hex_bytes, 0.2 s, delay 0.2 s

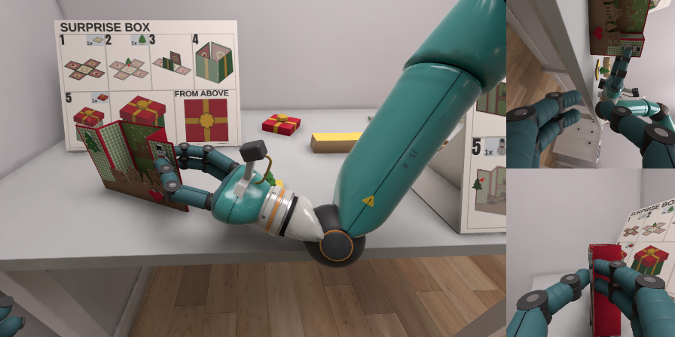R -119 162 253, -91 -20 37, 38 -2 93, 0, tips 0 -8 146, 12 9 146, -12 8 147. L -213 206 68, 67 22 71, 16 -97 16, 20, tips 0 19 146, 12 -18 147, -12 -18 147. Base. Head -24 34. Camera 257, 0 56 83, 100 0 0

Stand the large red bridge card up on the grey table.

8047FF802800800800EEC8007CA806800830805800830804800800800800800800D83800800800800800800800800800800800800800800
